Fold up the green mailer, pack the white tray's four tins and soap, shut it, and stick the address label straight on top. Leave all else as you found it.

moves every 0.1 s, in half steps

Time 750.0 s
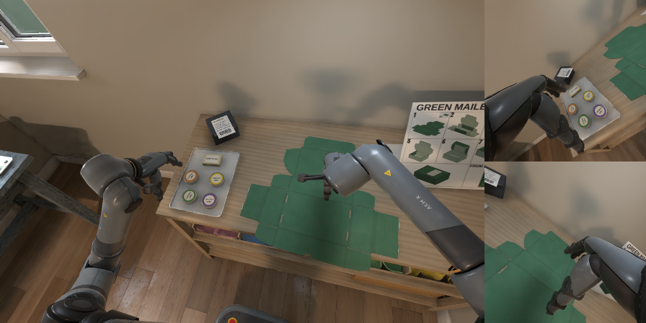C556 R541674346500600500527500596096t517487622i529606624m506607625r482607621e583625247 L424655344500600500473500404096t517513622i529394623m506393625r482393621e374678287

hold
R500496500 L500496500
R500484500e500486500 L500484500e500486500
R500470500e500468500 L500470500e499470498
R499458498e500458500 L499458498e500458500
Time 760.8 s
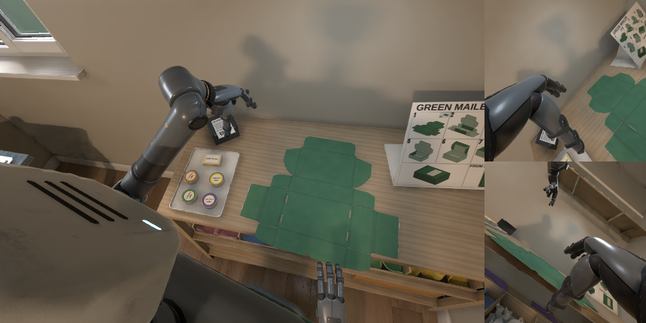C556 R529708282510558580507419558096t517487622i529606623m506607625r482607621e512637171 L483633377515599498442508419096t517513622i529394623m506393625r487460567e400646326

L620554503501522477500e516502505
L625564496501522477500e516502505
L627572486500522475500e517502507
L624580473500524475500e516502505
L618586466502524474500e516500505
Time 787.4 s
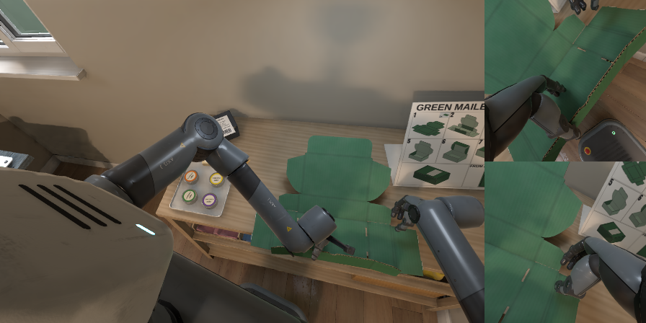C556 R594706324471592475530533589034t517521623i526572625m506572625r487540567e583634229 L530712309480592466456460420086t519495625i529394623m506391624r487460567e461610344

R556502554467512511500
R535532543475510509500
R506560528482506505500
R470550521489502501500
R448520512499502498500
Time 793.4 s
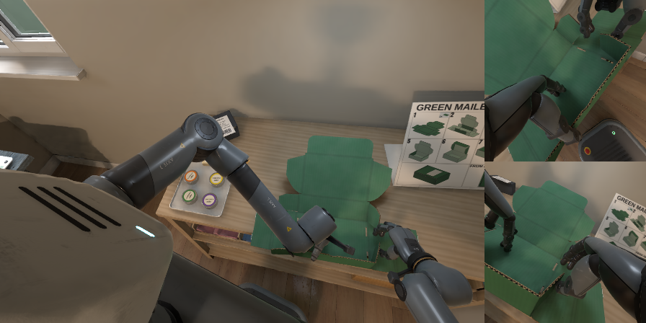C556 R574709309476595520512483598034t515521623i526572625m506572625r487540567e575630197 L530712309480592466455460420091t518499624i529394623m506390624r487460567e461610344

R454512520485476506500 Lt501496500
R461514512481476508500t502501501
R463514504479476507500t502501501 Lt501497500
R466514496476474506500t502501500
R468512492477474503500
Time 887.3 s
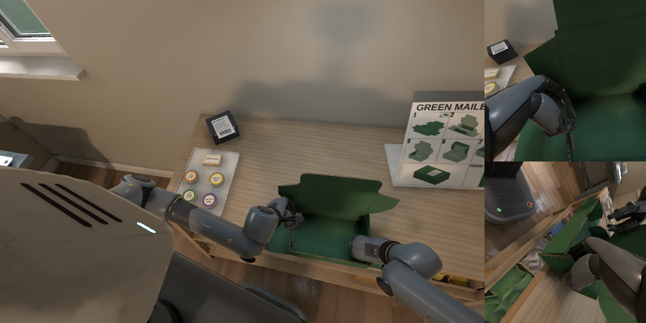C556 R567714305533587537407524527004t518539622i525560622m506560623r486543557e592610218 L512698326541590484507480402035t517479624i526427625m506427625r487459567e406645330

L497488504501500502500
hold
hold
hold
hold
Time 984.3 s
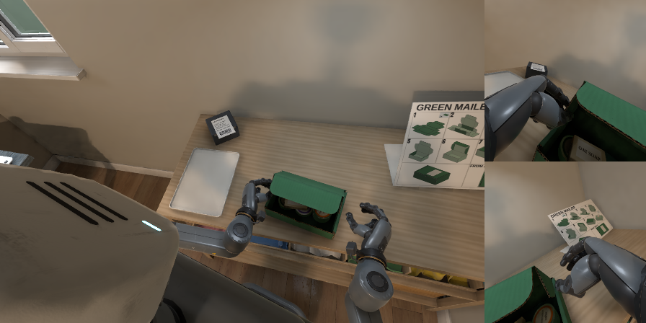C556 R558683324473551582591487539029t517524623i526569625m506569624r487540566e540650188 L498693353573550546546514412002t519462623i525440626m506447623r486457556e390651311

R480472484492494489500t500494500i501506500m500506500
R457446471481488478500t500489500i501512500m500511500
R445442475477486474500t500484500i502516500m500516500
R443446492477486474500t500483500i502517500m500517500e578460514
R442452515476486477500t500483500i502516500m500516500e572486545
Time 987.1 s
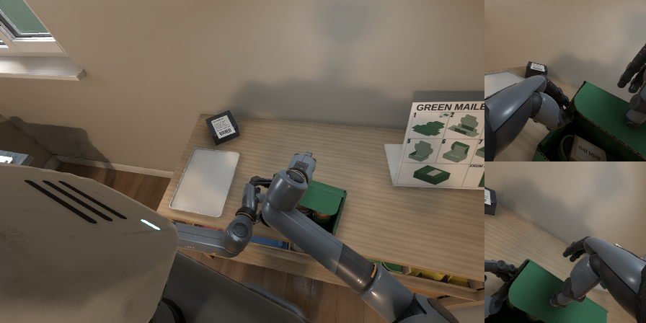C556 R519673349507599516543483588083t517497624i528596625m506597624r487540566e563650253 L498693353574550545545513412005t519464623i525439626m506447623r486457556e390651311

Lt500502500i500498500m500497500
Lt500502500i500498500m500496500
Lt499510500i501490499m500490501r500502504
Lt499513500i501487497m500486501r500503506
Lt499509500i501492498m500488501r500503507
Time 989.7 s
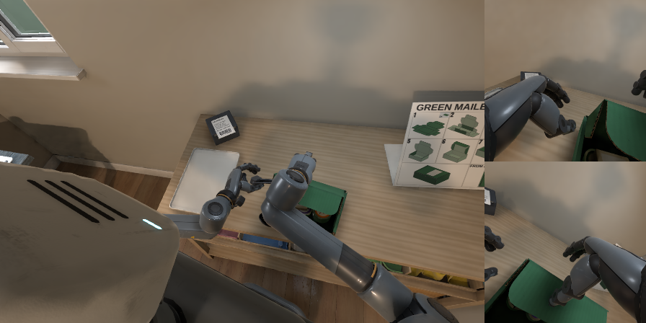C556 R519673349507599516543483588083t517497624i528596625m506597624r487540566e563650254 L487688362573561531525519405036t516480623i526427625m506427624r487460567e375641309

Rt500500499 L513502536501532518500
L519506531501532518500
L526512522500532516500
L528516519500532516500
L528516519500532516500
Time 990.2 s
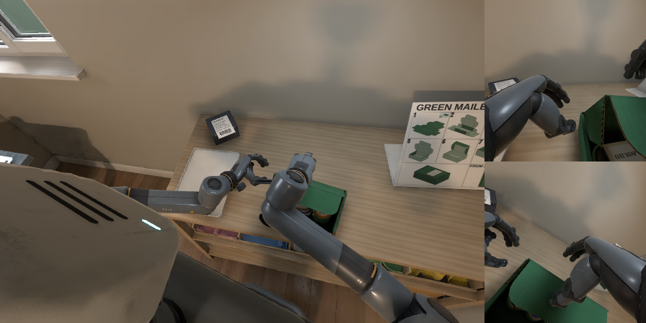C556 R519673349507599516543483588083t517497623i528596625m506597624r487540566e563650253 L493692369568573510492521403037t516480623i526427625m506427624r487460567e377633321

L525516521500532516500
L522516520500532513500
L521514518500532513500
L519514519500532513500
L518516520500534513500
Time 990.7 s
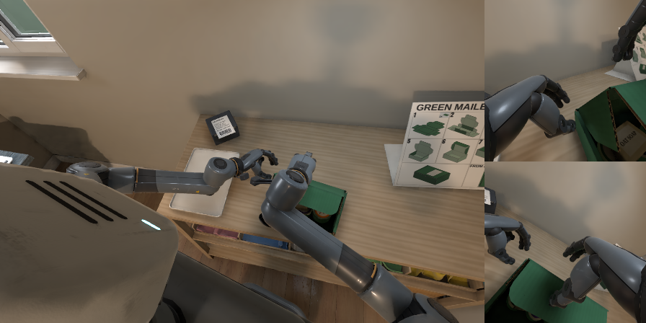C556 R519673349507598516543483588083t517497623i528596625m506597624r487540566e563650254 L499696373557581491460518410037t516480623i526427625m506427624r487460567e383628332

Rt500500501 L519518519500534513500
L521518518502532512500
L518516517502532512500
L518516516502532512500
L518516517502532512500
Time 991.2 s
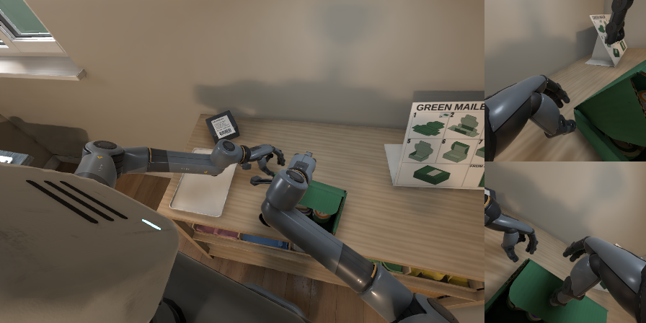C556 R519673349507599516543483588083t517497624i528596625m506597624r487540566e563650254 L504702378542588476432513428037t516480623i526427625m506427624r487460567e395622343

L518516516502534512500
Rt500500499 L518516516502534512500
L519516515502534512500e560500518
L517514511504530512500
L507514496502518508500
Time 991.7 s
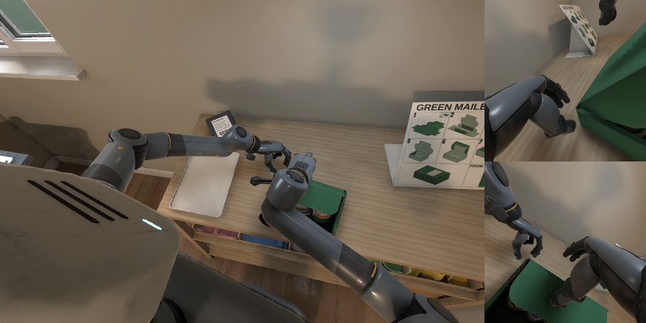C556 R519673349507599516543483588083t517497623i528596625m506597624r487540566e563650254 L508706381523592468412505453037t516480623i526427625m506427624r487460567e410620348

L498514483
L494514476
L494512476
L498508483
hold
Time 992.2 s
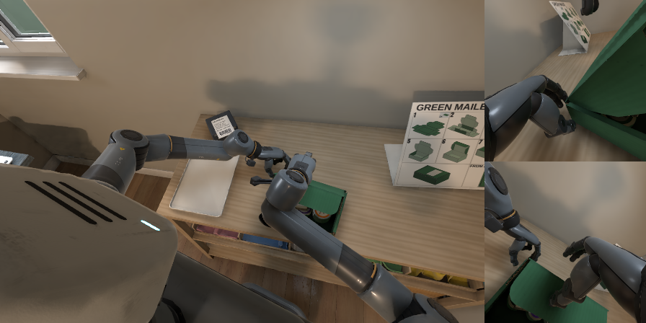C556 R519673349507598516543483588083t517497623i528596625m506597624r487540566e563650253 L507710376521592468411504456037t516480623i526427625m506427624r487460567e409621348

hold
Rt501500501
hold
hold
hold
hold
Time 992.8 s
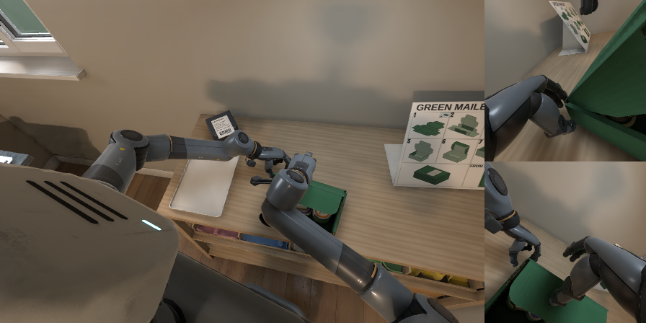C556 R519673349507599516543483588083t517497624i528596625m506597624r487540566e563650254 L507710376521592467411504455037t516480623i526427625m506427624r487460567e409621348

hold
R494512489
R490524481498498501500t500500499
R489530479496498500500 L499498498
R490530481
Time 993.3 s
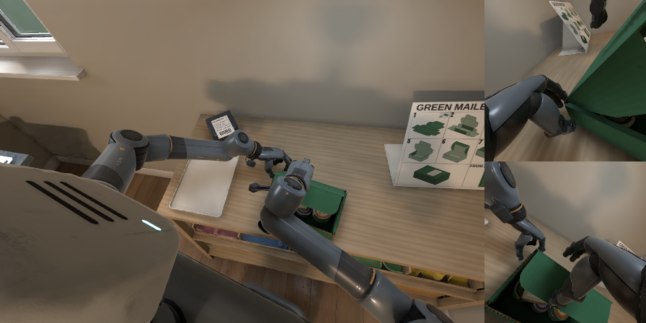C556 R517677345507599514543485589083t517497623i528596625m506597624r487540566e562651251 L507710376521592467411504455037t516480623i526427625m506427624r487460567e409621348

R492532486496500502500e501502488
R494534489495500503500t500499500e502500492
R496536493495500503500
R498542496491500505500
R504544507489500506500r500501502
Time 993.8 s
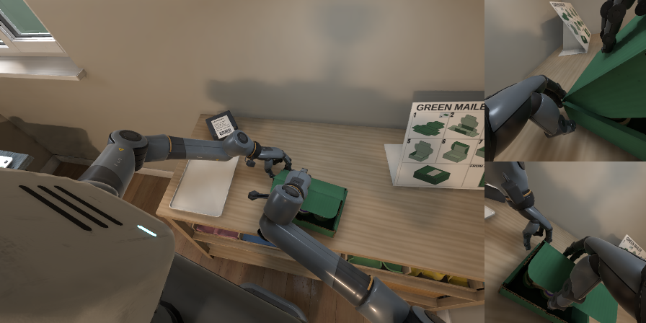C556 R515685343505599509543490590088t517492622i528597625m506597624r487539564e562652249 L507709376521592468411505455038t516480623i526425625m506427624r487460567e409621348

R509544516488500507500t500504501
R512544523487500509500t500507502r500501503 L504504495
R514540526487500509500t500509502r500501504 Li500505499
R510520518492500507500t501508502
Rt501508501r500500501
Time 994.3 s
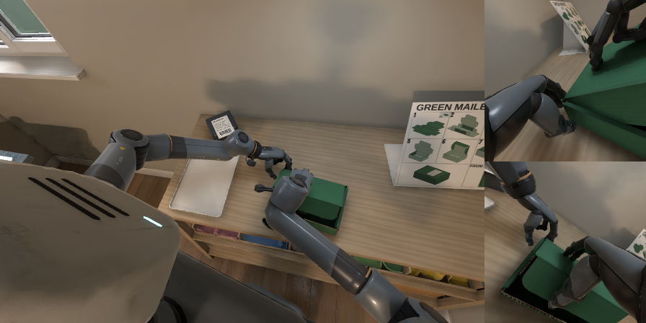C556 R517693347501600501543499590087t516495623i528597625m506599624r487541568e560652252 L507710377521592468411504455037t516480623i526426624m506427624r487460567e409621348

Rt501508501m500498501r500500499 Li500503500
Rt500505501i500497501m500496501 L501500497500502500500
Rt500506501i500495501m500494501r500500497
Rt500505501m500495500r500500497
R499514498498496501500m500495500r500500497
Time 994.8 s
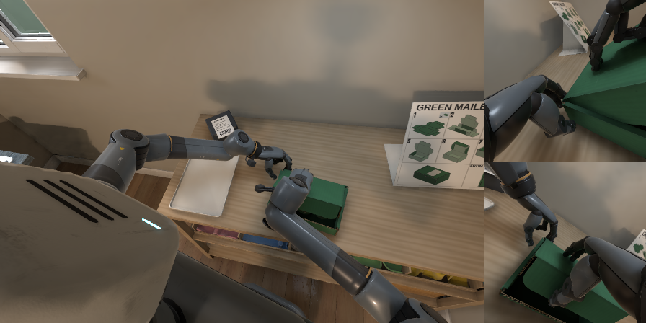C556 R517693347501600501543499590083t516497624i528596625m506597624r487541565e560652252 L507709377521592468411504456037t516480623i526427625m506427624r487460567e409621348

R496522497498494501500r500500497
R495528498496494502500t500506501i500498500m500497501r500500497
R496528500496494502500t500505501r500500497
R496520502r500500497
Rt501504501m500498501r500501499 Li500503500
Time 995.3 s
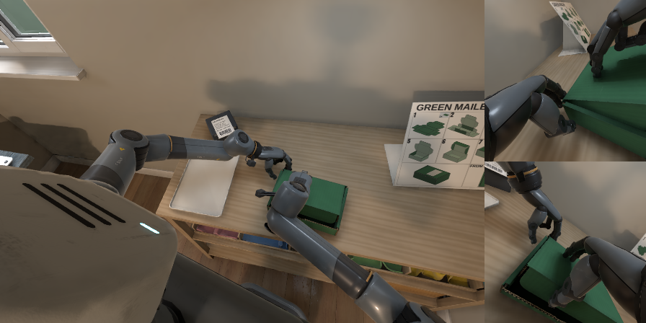C556 R517696347501600503540497592083t516496624i528594625m506596624r487541560e560653250 L507709376521592468411505455037t516480623i526426625m506427624r487460567e409621348

Rt501504500i500501500m500499501 L501502497
R496514502t501503500r500500502 L499502498
hold
Ri500501500r500499502
Rr500500502
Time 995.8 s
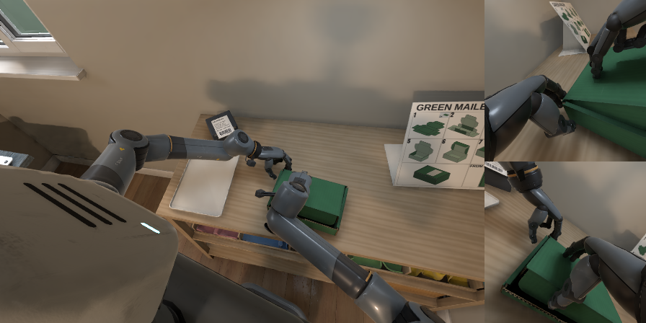C556 R517697347501600502540497592085t516494623i528594625m506596624r487541562e560653251 L507709376521592468411505455037t516480623i526426625m506427624r487460567e409621348

Rr500500502 Li500504499
R498512501t500504501m500499501
R498520501i500501500 L501502497
R497522499489500506500r500500501
R499512498476500511500e501494522
R500506500467498515500e502490533
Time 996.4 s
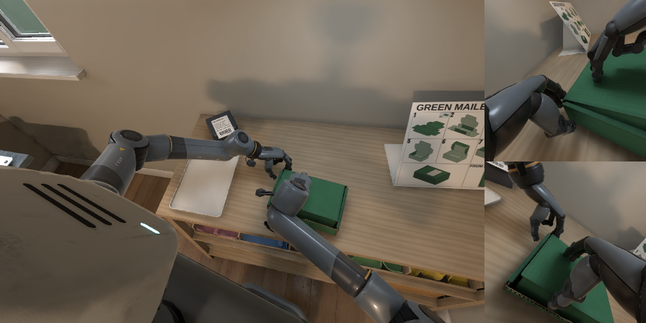C556 R516698347498600496540504592087t516493623i528595625m506597624r487541565e560652252 L507709376521592468411505455037t516480623i526427625m506427624r487460567e409621348

R501512502466498516500t501506501i500499500m500498501
R499514503473500513500t500502500i500501499m500500501r500499502
R497510499485500506500i500501500
Rt500499500i500502500
Ri500502500m500501501 Li500501500
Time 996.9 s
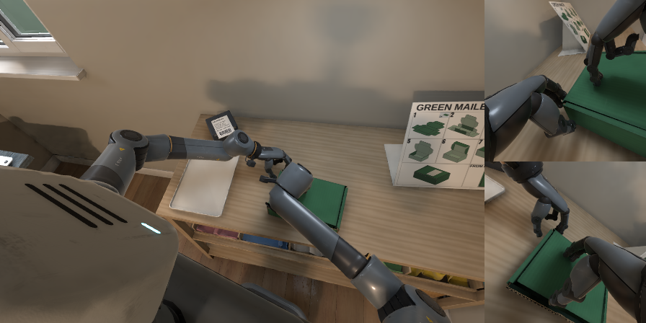C556 R517698347492598480539522590082t517497624i528595625m506596624r487540567e559651258 L507709376521592468410504456036t516480623i526428624m506427624r487460567e409621348

hold
R498504496t500506500i500496500m500494501 L498492508i500501500
R498486496t500511500i499490500m500489501 L494474526t501495500i500502500m500502500r500500499
R501468497t500511500i499489500m500488500 L484458538t501489498i500505499m500505499r500500497
R504454498t500511500i499489500m500489500 L469450531t501486497i500506498m500507498
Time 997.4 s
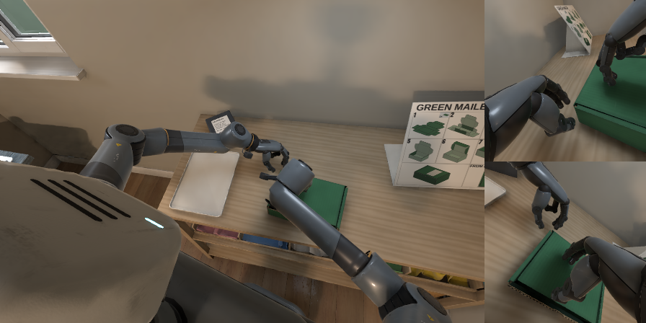C556 R517694347491597478538524589061t517508624i527585625m506586625r487540567e560651258 L505703382521592468410504456025t517473622i525432624m506430624r487460565e408618349

R513460495497492504500t500511500i499489500m500488500 L458450518t500503501i500498501m500499501r500500501
R530478497498478505500t500510500i499489500m500488500 L454450516i500495501
R541494500499466507500t500509500i499488500m500488500 L458460516504494500500m500496501
R547500502498464508500t500509500i499494500m500494500 L469480514512484501500r500500501
R547498502498464508500t500498500i500499500m500499500 L479494511518476499500
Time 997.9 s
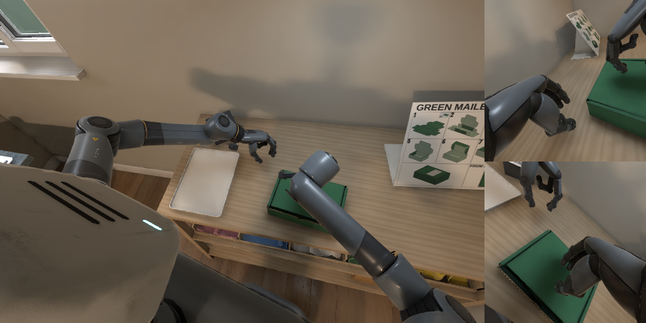C556 R526690346492596474513527595032t517522624i526570625m506570625r487540567e567646255 L494694386523594475414507449034t517478624i526428624m506428624r487460566e397608349

R544498501497462506500t501508498i500494498m500494498r500501499 L481496510520472498500
R543498499498464505500t500501500i500498500m500498500r500501500e534468495 L479494511522470499500
R544498501499464507500t500505499i500498499m500498499 L481494510522470499500
R544498501498464508500t501513497i500494499m500494498r500500498 L483496511521472497500
R544500501498464508500t500501500i500500501m500499500r500499500 L482498512521472500500
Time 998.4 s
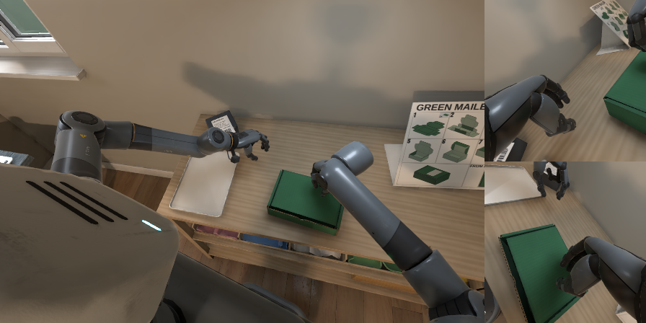C556 R538689346496595469477529593017t518531622i525564624m506564623r487541565e576639254 L489692390527596502432521430034t517478624i526428624m506428624r487460567e391601347

R544498501498464508500t500505499i500497500m500498500r500500499 L480496513521472500500
R544496501498462508500t499494502i500504501m500504502r500500502 L478494514522472499500
R540498499498462508500r500500501 L480496513522472499500e506498503
R543498499498464508500 L480498513521470500500
R543500499497464506500i500501500m500501500 L481496515521470500500
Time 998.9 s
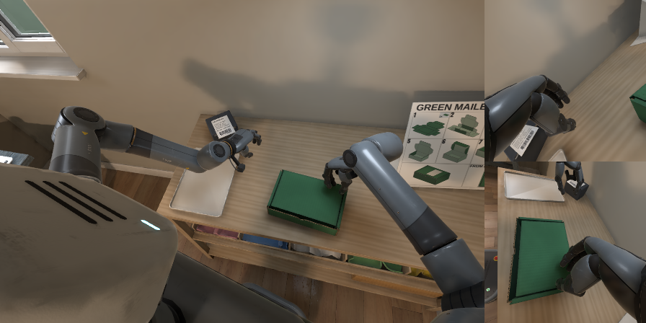C556 R550689346500594466444528578025t517526624i525568625m506568625r487540567e579633257 L483691395523593528453536419034t517478624i526428624m506428624r487460567e392599348

R541498500498462505500 L478498514521472500500
R532498501498470505500 L479498516522472499500
R516498500499486503500 L476498515522470499500
R504500500500496500500 L476496518522470499500
L477496517522470499500e520526503
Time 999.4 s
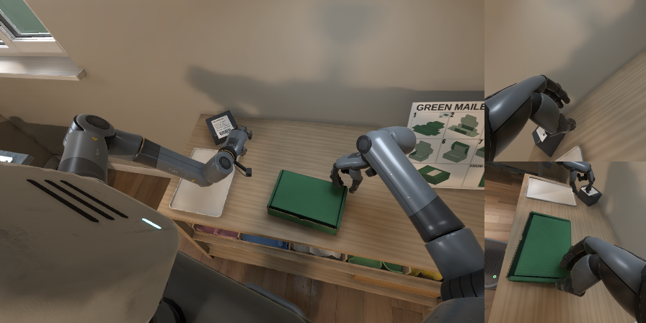C556 R556688347503594466431527567026t517526624i525568625m506568625r487540567e579630261 L476690400512585552476553419034t517478624i526428624m506428624r487460567e394606348

L478496519522470499500
R500500500 L475498521521470500500
L475498521521472500500
L473498521521472500500
L475496525522470499500
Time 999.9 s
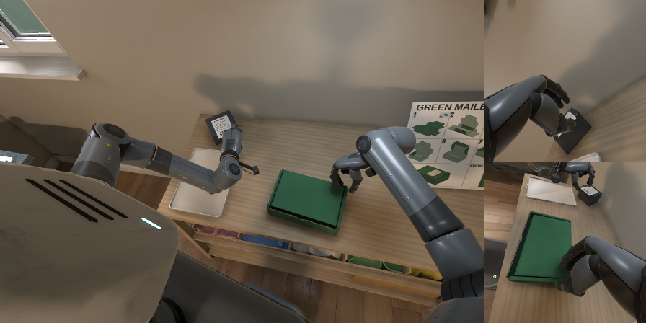C556 R555688347503594466431527567026t516526624i525568625m506568625r487540567e579630261 L468688407496573568498568427034t517478624i526428624m506428624r487460567e399614348

L474494528522470499500e532530501
L477490529521470500500
L479482532521470500500
L476476531521470500500
L472474533521470500500
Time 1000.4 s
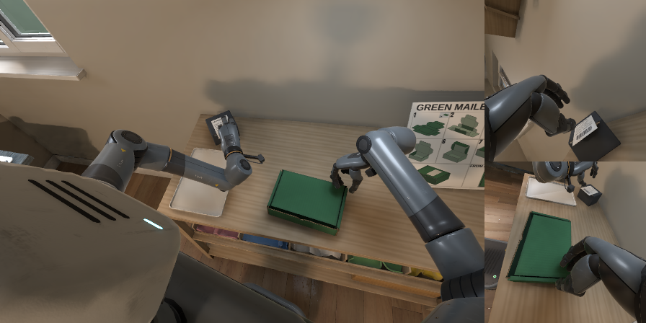C556 R556688347503594466431527567026t517526624i525568625m506568625r487540567e579630261 L461683415475558577516581444034t517478624i526428624m506428624r487460567e407621347

L477480529518476499500
L489490513
hold
hold
hold
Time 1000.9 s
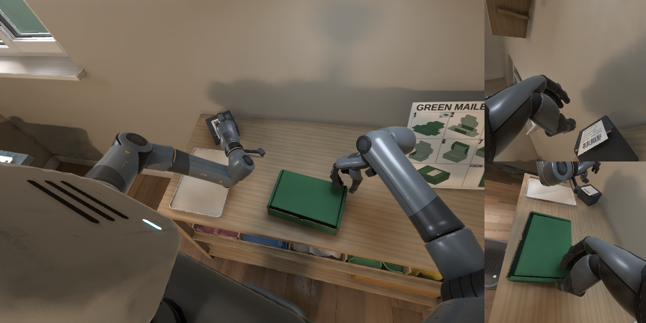C556 R556688347503594466431527567026t516526624i525568625m506568625r487540567e579630261 L458681418469553579521585451034t517478624i526428624m506428624r487460567e410623347

L500500500
L501510502
L499534503500498500500
L496552502498498501500
L494558501e526528488
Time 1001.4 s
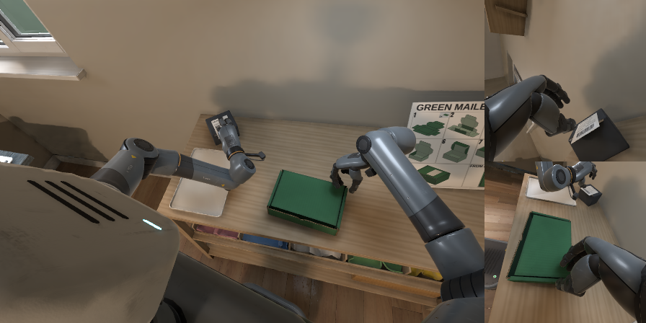C556 R556688347503594466431527567026t516526624i525568625m506568625r487540567e579630261 L457689419468554578521584450034t517478624i526428624m506428624r487460567e412627345

L493556504
L490552507
L485544515498498501500
L484530525
L485520531
